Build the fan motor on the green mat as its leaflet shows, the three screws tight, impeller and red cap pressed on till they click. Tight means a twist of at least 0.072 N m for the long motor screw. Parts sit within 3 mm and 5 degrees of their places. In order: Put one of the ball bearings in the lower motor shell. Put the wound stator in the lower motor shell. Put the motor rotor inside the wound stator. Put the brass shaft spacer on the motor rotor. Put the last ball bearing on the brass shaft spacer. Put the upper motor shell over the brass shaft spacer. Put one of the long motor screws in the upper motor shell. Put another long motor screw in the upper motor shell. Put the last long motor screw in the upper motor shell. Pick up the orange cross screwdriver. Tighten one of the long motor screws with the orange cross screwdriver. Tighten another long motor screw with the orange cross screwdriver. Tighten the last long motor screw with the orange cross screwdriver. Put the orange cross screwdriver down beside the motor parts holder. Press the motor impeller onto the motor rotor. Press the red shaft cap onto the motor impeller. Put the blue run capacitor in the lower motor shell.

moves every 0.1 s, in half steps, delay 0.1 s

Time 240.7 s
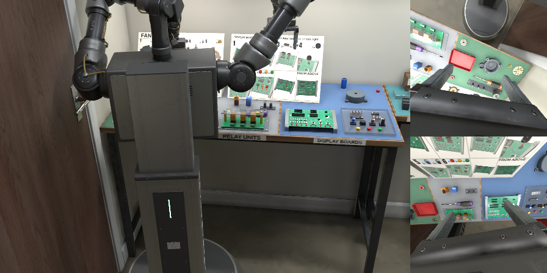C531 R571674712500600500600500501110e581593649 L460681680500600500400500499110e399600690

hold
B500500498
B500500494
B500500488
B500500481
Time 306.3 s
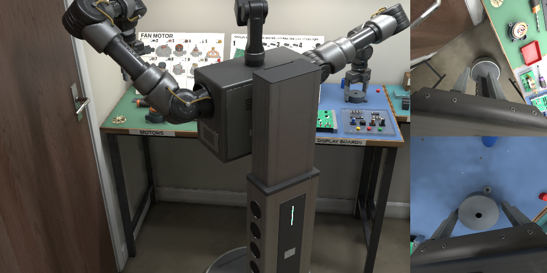C531 R660739723500600500587500549100e667636672 L425669640500600500580500560039e409593579

hold
hold
hold
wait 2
R500482500
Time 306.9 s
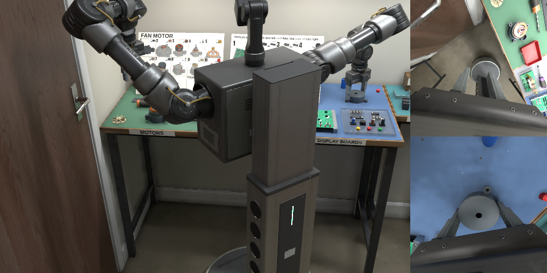C531 R660739723500600500587500549082e667636672 L425669640500600500580500560039e409593579

R497460501500498500500
R485428498500490500500
R466408491500478500500
R442406483500472500500
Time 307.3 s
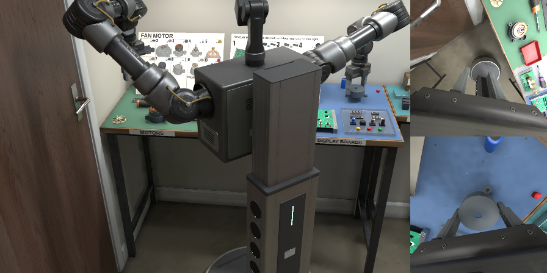C531 R658730723500600500585500553082e667631670 L425669640500600500580500560039e409593579

R425416477500470500500
R410428478500470500500e479450489
R408432481500470500500e472452499
R406436489500470500500
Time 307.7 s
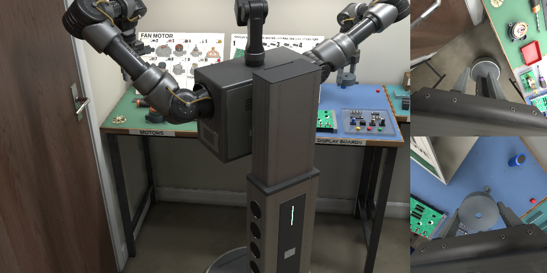C531 R643714719501600501572499569082e664620666 L425669640500600500580500560039e409594579

R404436495499470502500
R404436507499470502500
R404434514499470502500
R405436521499470502500
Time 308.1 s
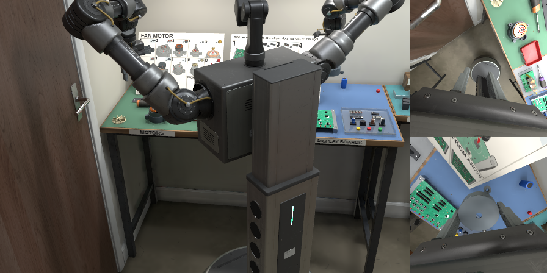C531 R625701719501600500557499582082e657612668 L425669640500600500580500560039e409594579

R407444525500470500500
R428470521500478500500
R451498514501486503500
R477510507501494503500
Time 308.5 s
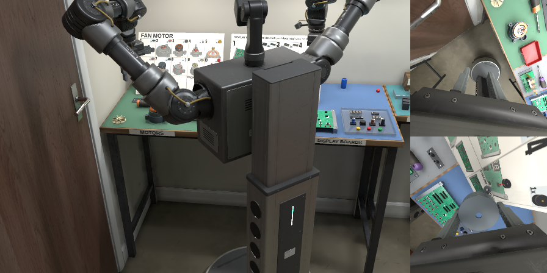C531 R609693723501600500542499591082e645603675 L425669640500600500580500560039e409593579

hold
R500500500
hold
hold
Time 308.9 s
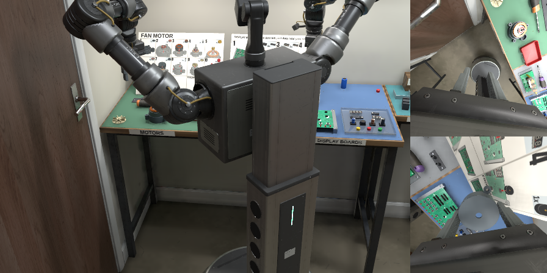C531 R607694724500600501540499592082e644603677 L425669640500600500580500560039e409594579

hold
B500500501
B500500505
B500500513
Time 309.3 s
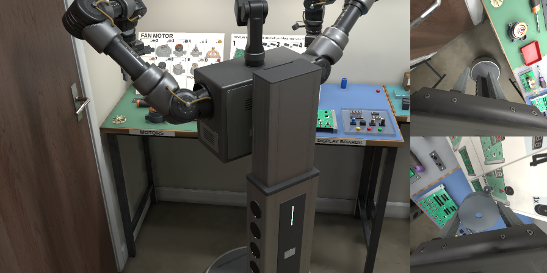C531 R607694724500600501540499592082e644603677 L425669640500600500580500560039e409594579

B500500523
R496498500 B500500533
L497500498 B500500542
B500500550
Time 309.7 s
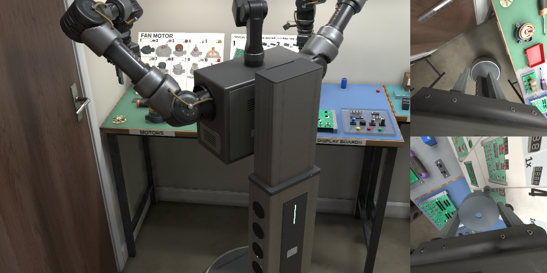C531 R596694728500600501533499594082e638603683 L421669632500600500575500566039e410594571

R498496499 L499500497 B500500558
R498496499 B500500565
L499500497 B500500572
R498498499 B500500577
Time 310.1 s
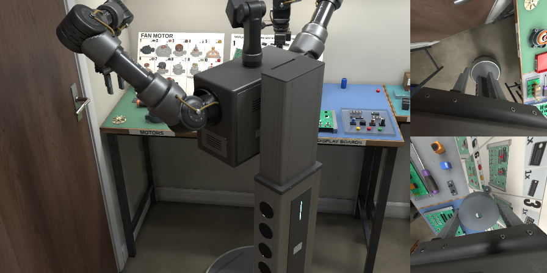C531 R570694736500600501517499599082e620603698 L414669611500600500563500577039e413594550

R498498499 L499500497 B500500581
R498498499 B500500583
B500500585
B500500585
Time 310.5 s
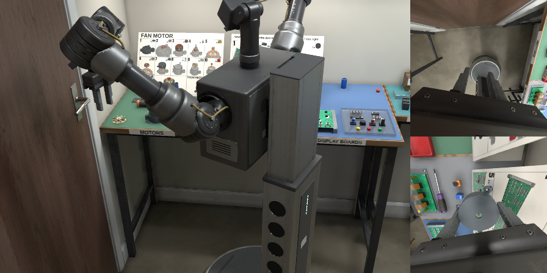C531 R533694739500600501493499600082e592603713 L411669581500600500543500590039e423594522

L501500498500498500500 B500500586
B500500585
B500500581
B500500578
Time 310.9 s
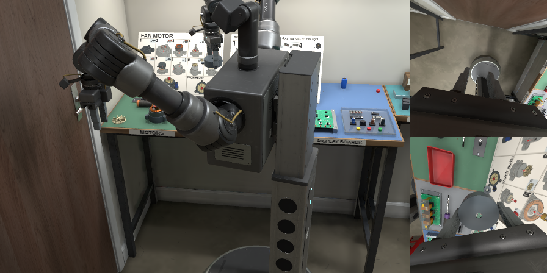C531 R495694733500600501469499595082e558603722 L415669550500600500520500598039e441594496

B500500572
B500500566
B500500560
B500500553
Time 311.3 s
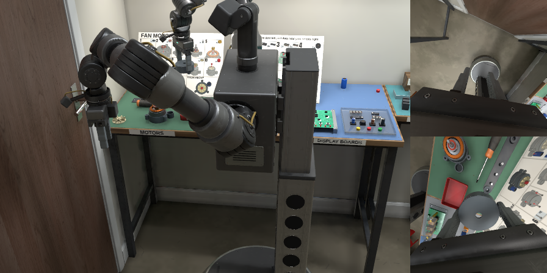C531 R465694721500600501451499587082e528603723 L424669525500600500499500600039e461594477

R503498499 L500498500 B500500543
L499498502 B500500535
L501498503500502500500 B500500525
R501500503 L501500503 B500500515
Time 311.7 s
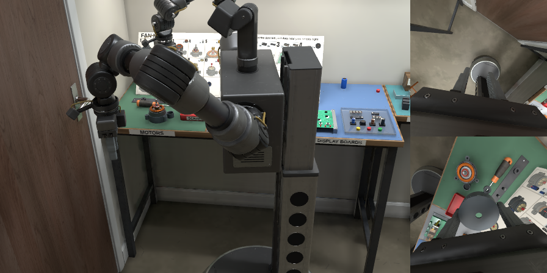C531 R449694711500600501441499580082e510603720 L431669512500600500487500599039e476594468

R502500504 L499500502
L499500502
R502498501
hold
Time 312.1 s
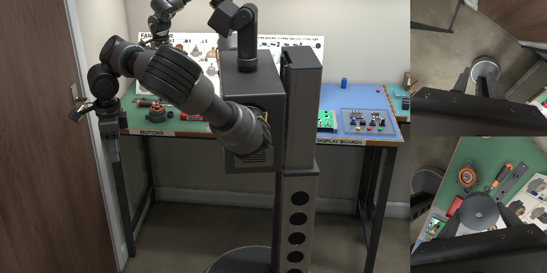C531 R447694710500600500439499579082e506603720 L432669510500600500486500599039e479594466

hold
R498500496
R490512482500496500500
R480526464500490500500
